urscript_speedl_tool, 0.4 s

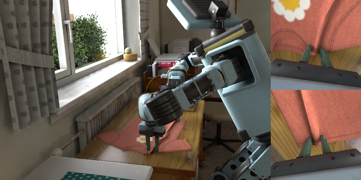R 206 572 1495, 0 100 0, -93 0 37, 28. L 53 572 1138, 0 100 1, 92 1 -39, 29. Base. Camera 586, -1 25 97, 100 5 0

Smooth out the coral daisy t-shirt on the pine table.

speedl(in_tool([-0.001, -0.002, -0.002, -0.01, 0.00, 0.00]), a=5) # right
rq_move(201) # right
speedl(in_tool([0.003, 0.001, 0.000, 0.01, 0.00, 0.00]), a=5) # left
rq_move(200) # left
set_base([0.000, 0.000, 0.000])
